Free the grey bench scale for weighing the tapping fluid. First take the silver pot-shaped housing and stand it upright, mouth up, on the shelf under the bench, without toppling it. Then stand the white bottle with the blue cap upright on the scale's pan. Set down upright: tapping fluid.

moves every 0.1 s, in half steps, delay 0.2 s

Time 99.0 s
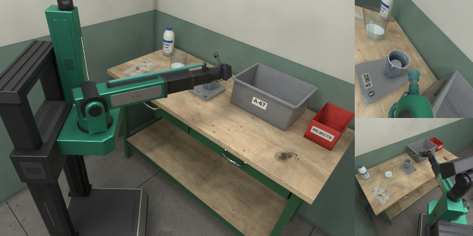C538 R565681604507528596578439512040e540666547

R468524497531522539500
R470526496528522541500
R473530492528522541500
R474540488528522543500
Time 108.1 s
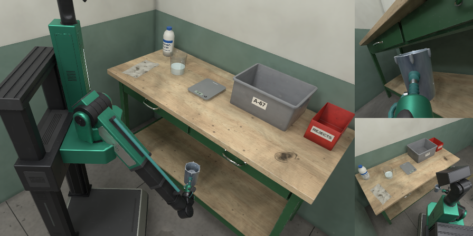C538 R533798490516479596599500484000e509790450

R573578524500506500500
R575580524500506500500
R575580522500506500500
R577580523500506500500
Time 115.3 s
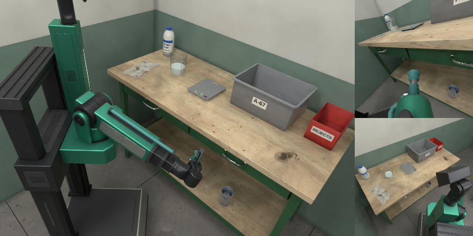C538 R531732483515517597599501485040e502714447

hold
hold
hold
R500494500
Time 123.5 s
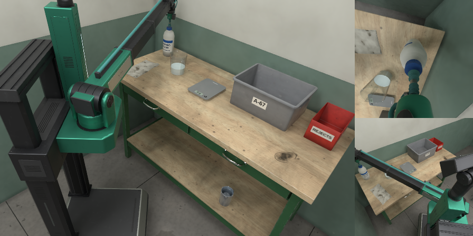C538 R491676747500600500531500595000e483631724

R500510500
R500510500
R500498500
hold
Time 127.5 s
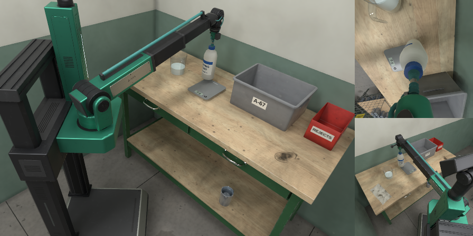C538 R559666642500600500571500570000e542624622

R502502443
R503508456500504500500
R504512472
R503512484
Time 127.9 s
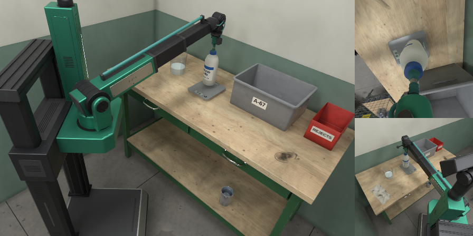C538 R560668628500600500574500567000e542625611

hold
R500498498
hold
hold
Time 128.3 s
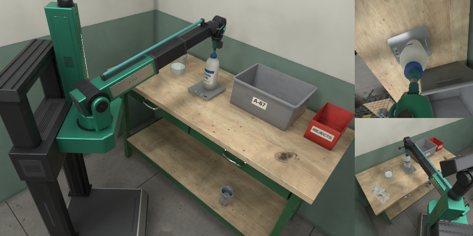C538 R560671625500600500575500566000e542627609

R500494498
hold
hold
R500498500
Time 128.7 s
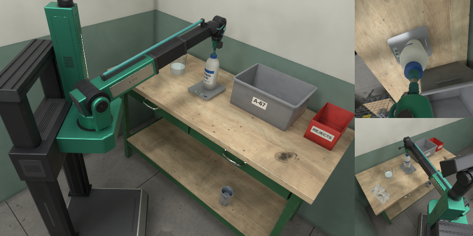C538 R560671625500600500575500567000e542628609

R500504500
R500506498
R498506498
R498506498
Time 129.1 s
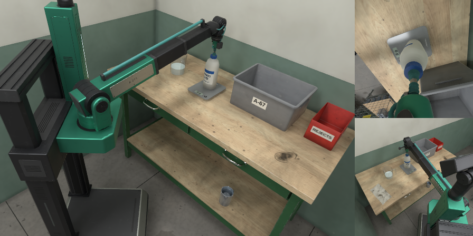C538 R560672625500600500575500567000e542629609

R500494500
hold
hold
hold
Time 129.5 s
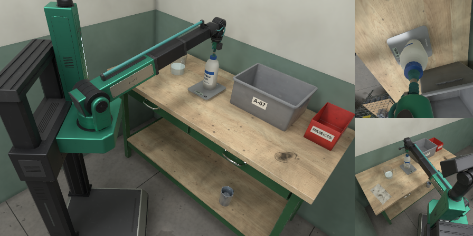C538 R561673625500600500575500566000e542629609

hold
hold
R500498498500500500530
hold
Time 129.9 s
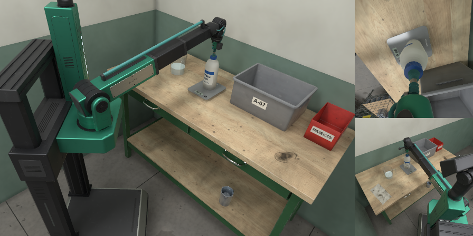C538 R560672625500600500575500567000e542629609

hold
R500498500
hold
hold
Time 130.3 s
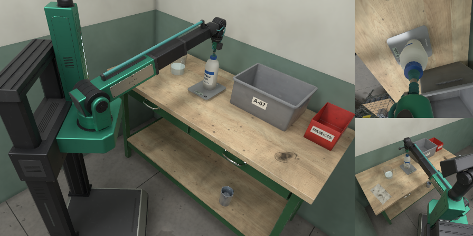C538 R560673625500600500575500566000e542629609

hold
hold
R500500500
hold
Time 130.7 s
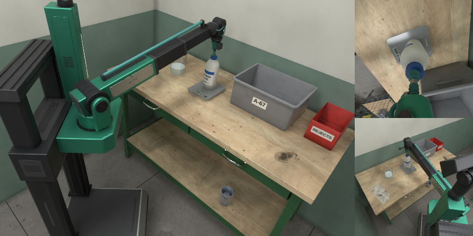C538 R560672625500600500575500567040e542629609

R500496500
R500482500
R500464500
R500442500
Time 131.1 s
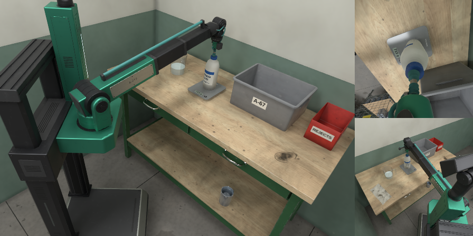C538 R560671625500600500575500567040e542628609

R500426500
R500416500
R500420498
R500432498
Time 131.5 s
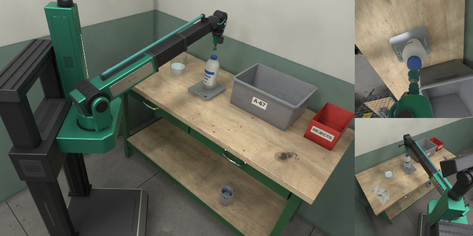C538 R560657625500600500575500566040e542615609

R500450500
R500476500
hold
hold
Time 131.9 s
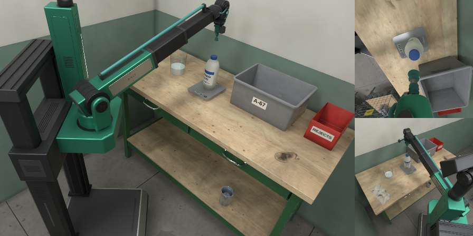C538 R560646625500600500575500567040e543606609

hold
hold
hold
hold
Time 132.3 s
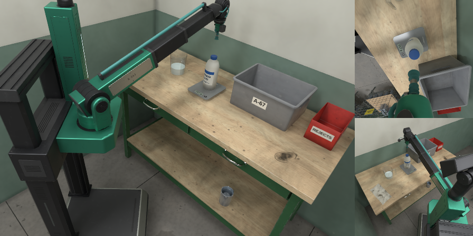C538 R560646625500600500575500566040e543606609

hold
hold
hold
hold
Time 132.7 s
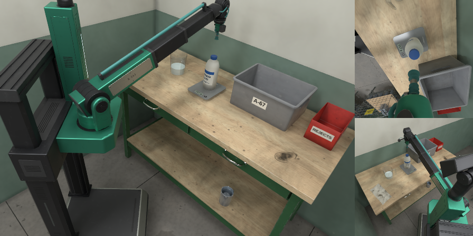C538 R560646625500600500575500566040e543606609

done
